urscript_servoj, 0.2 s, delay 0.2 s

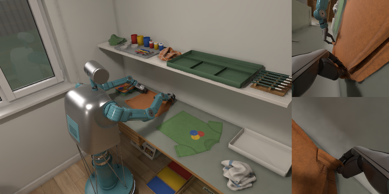R joints 64 4 -40 49 0 -39 39, 775 -110 828, 41 2 -91, 91 4 41, 0, tips 13 46 121, 22 57 125, 3 57 124. L joints 72 25 -50 43 99 -51 -102, 728 208 829, 56 -6 -83, -10 98 -14, 0, tips 16 -45 123, 22 -56 126, 2 -49 123. Torso joints 238. Base. Camera -425 -1174 1875, 54 66 -52, 73 -68 -9
servoj([1.1209, 0.0638, -0.6928, 0.8487, -0.0055, -0.6801, 0.6797]) # right
rq_move(255) # right
set_thumb([0.013, 0.046, 0.121]) # right
set_index([0.022, 0.057, 0.125]) # right
set_middle([0.003, 0.057, 0.124]) # right
servoj([1.2504, 0.4350, -0.8720, 0.7464, 1.7238, -0.8819, -1.7790]) # left
rq_move(255) # left
set_thumb([0.016, -0.045, 0.123]) # left
set_index([0.022, -0.056, 0.126]) # left
set_middle([0.002, -0.049, 0.123]) # left
set_torso([0.238])
set_base([0.000, 0.000, 0.0000])

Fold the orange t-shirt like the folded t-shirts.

servoj([1.1210, 0.0643, -0.6925, 0.8481, -0.0040, -0.6794, 0.6787]) # right
set_thumb([0.020, 0.076, 0.103]) # right
set_index([0.019, 0.031, 0.112]) # right
set_middle([0.004, 0.045, 0.118]) # right
servoj([1.2551, 0.4238, -0.8618, 0.7206, 1.7272, -0.8704, -1.7929]) # left
set_thumb([0.020, -0.079, 0.102]) # left
set_index([0.019, -0.028, 0.111]) # left
set_middle([0.004, -0.042, 0.118]) # left
